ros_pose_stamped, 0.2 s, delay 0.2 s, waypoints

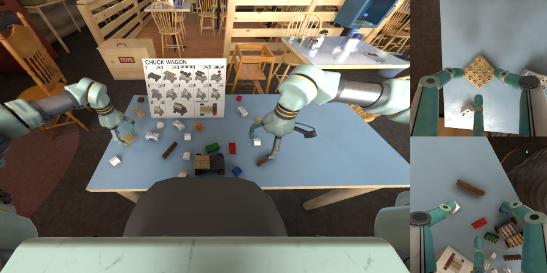R 400 -230 860, 0 0 -100, -41 91 0, 93, tips 0 -54 146, 47 27 146, -48 27 147. L 520 395 764, 0 0 -100, 65 -76 0, 63, tips 0 40 147, 34 -19 146, -34 -20 147. Base. Head 0 52. Camera 101 0 1280, 62 0 -79, 0 -100 0
right_pose: {position: {x: 0.4000, y: -0.2300, z: 0.8605}, orientation: {x: -0.212, y: 0.977, z: 0.000, w: 0.001}}
right_gripper: {position: 0.0929}
right_thumb: {thumb_x: 0.0000, thumb_y: -0.0544, thumb_z: 0.1463}
right_index: {index_x: 0.0470, index_y: 0.0270, index_z: 0.1465}
right_middle: {middle_x: -0.0475, middle_y: 0.0272, middle_z: 0.1465}
left_pose: {position: {x: 0.5200, y: 0.3953, z: 0.7639}, orientation: {x: -0.937, y: -0.349, z: 0.000, w: 0.001}}
left_gripper: {position: 0.0633}
left_thumb: {thumb_x: 0.0000, thumb_y: 0.0396, thumb_z: 0.1468}
left_index: {index_x: 0.0345, index_y: -0.0195, index_z: 0.1464}
left_middle: {middle_x: -0.0344, middle_y: -0.0200, middle_z: 0.1467}
base: {forward: 0.0000, left: 0.0000, turn_left: 0.000}
head: {pan: -0.001, tilt: 0.901}

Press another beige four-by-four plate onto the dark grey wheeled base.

right_pose: {position: {x: 0.3999, y: -0.2305, z: 0.8603}, orientation: {x: -0.205, y: 0.979, z: -0.002, w: 0.001}}
right_thumb: {thumb_x: 0.0000, thumb_y: -0.0547, thumb_z: 0.1471}
right_index: {index_x: 0.0472, index_y: 0.0272, index_z: 0.1465}
right_middle: {middle_x: -0.0472, middle_y: 0.0269, middle_z: 0.1465}
left_pose: {position: {x: 0.5190, y: 0.3915, z: 0.7463}, orientation: {x: -0.937, y: -0.349, z: 0.000, w: 0.001}}
left_gripper: {position: 0.0631}
left_thumb: {thumb_x: 0.0000, thumb_y: 0.0397, thumb_z: 0.1467}
left_index: {index_x: 0.0346, index_y: -0.0194, index_z: 0.1463}
left_middle: {middle_x: -0.0345, middle_y: -0.0201, middle_z: 0.1467}
base: {forward: -0.0002, left: 0.0000, turn_left: 0.000}
head: {pan: 0.002, tilt: 0.900}
